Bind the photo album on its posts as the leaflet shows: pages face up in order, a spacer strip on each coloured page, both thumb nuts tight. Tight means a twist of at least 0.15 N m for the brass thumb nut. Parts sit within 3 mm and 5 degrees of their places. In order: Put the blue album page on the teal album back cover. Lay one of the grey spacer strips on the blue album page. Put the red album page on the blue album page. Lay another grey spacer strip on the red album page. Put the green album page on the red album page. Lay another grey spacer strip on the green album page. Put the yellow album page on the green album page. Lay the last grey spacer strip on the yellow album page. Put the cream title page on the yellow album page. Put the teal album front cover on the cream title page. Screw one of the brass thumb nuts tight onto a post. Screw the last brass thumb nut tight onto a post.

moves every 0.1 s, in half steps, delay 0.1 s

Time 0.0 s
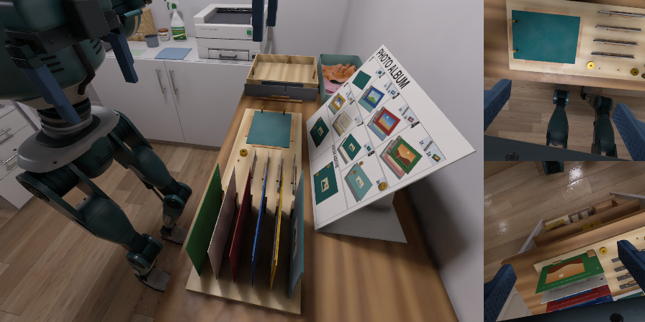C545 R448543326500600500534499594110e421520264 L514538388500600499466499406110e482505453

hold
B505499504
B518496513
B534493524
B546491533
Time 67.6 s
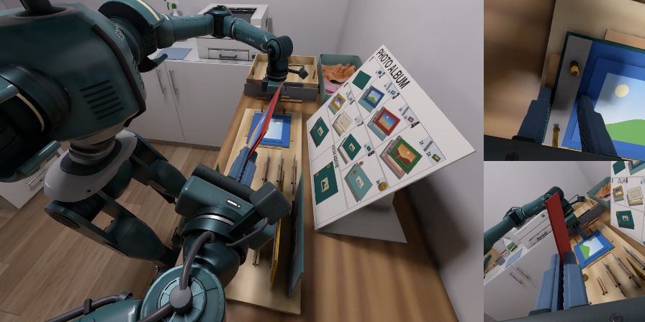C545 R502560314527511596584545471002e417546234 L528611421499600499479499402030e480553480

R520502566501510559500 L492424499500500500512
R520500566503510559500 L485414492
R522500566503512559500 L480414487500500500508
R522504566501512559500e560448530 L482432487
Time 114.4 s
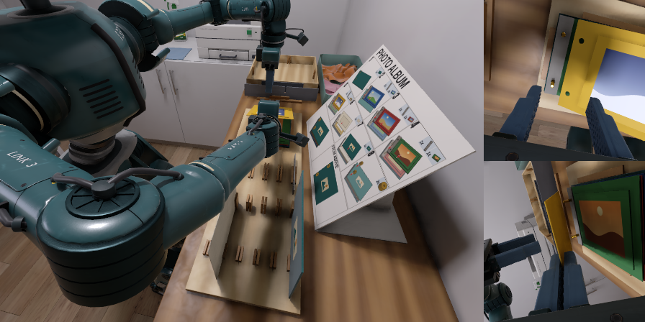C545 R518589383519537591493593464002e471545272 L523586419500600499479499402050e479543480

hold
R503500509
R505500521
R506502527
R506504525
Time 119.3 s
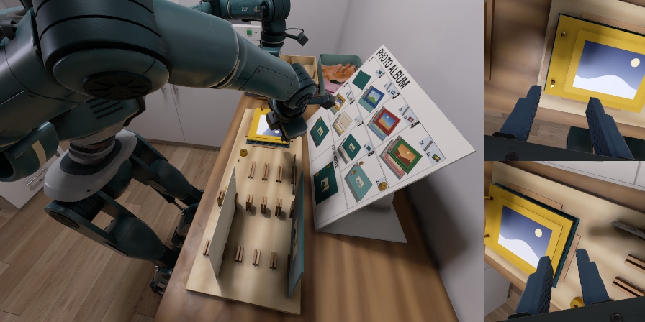C545 R526596370504588546539541418026e473513298 L522586419500600499479499402050e479543480

R517510480472440487500
R515512480472442487495e515532531
R517512480470442487500e514536528
R520510479470442487500e513534532
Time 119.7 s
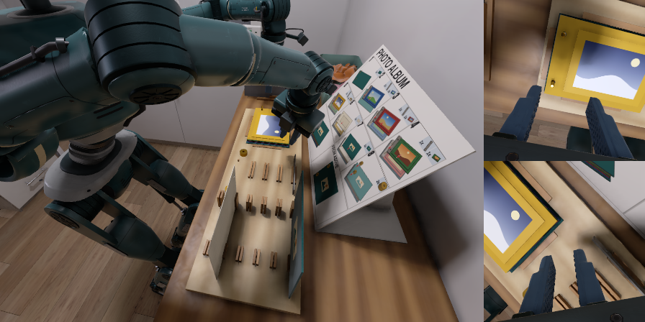C545 R530598365497596527575520437021e476519306 L522586419500600499479499402050e479543480

R520508479471442489500e507528532
R517508480473448490497e506524527
R514510486477456490507e504520523
R511518492485470494500e506524515
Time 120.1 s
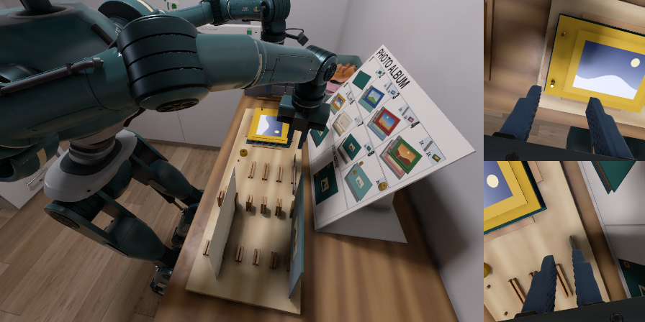C545 R534600361498600505595503469018e478526312 L522586419500600499479499402050e479543480

R507530495492484497500e505526505
R502530498
R500516500
L500500500
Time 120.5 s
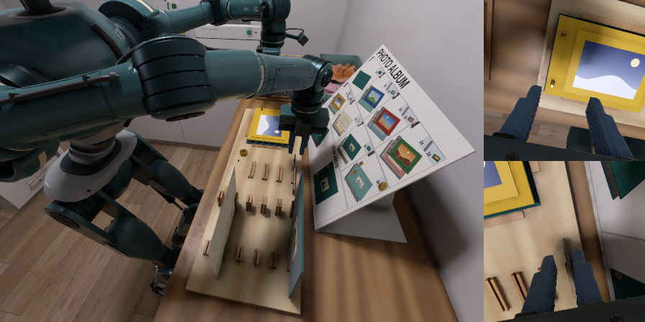C545 R536605360500600500598500480018e479530314 L523586419500600499479499402050e479543480

hold
hold
R502514500
R502530500
R502538500
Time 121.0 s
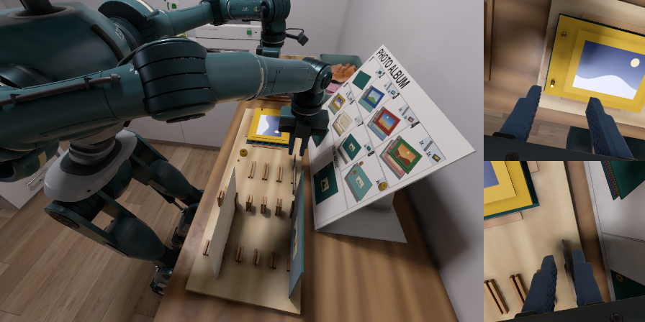C545 R536607360500600500598500479018e480531314 L523586419500600499479499402050e480543480

R502534500
R502520500
R500508500500500500482
hold
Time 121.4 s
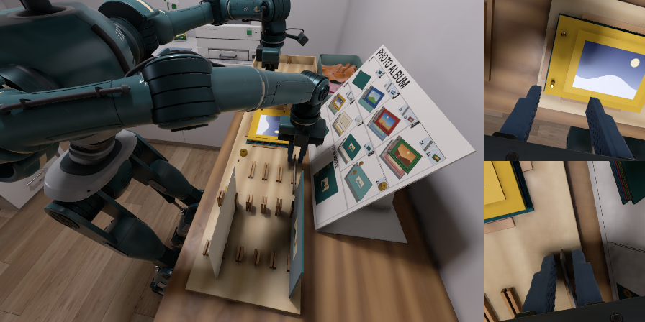C545 R536613360500600500598500479018e480535315 L523586419500600499479499402050e480543480

hold
hold
R500496500
R500486500
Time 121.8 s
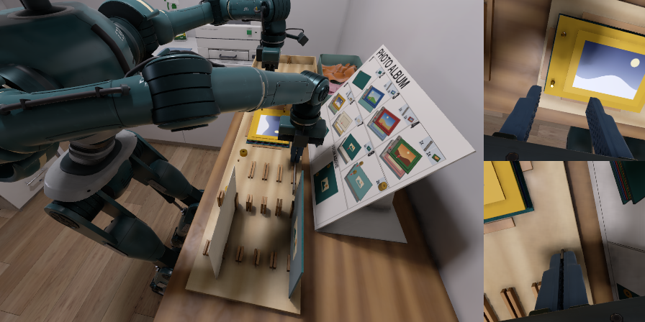C545 R536613360500600500598500479002e480535315 L523586419500600499479499402050e480543480

R498472502
R495466503506510503500 L499500496498500500500
R491466503511522508500 L498498489496500501503
R485472504519536511500 L495498479489500502500
